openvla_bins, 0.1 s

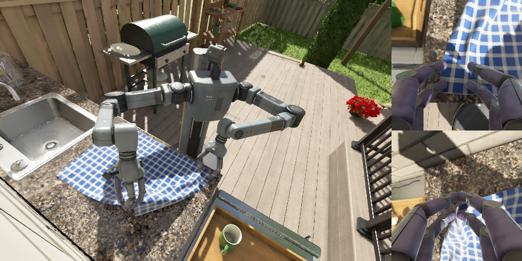R -248 271 699, -4 97 24, -82 -17 55, 0, tips 22 -5 176, 22 8 177, -22 8 177, -22 -9 178. L 55 218 991, -40 90 19, -86 -44 27, 40, tips 22 30 176, 22 -29 176, -22 -30 176, -22 30 176. Camera 864, 14 -71 -69

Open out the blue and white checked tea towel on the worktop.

129 123 128 126 133 130 0 128 128 128 128 128 128 128 128 128 128 128 128 128 128 128 128 128 128 67 128 128 128 128 128 128 128 128 128 128 128 128
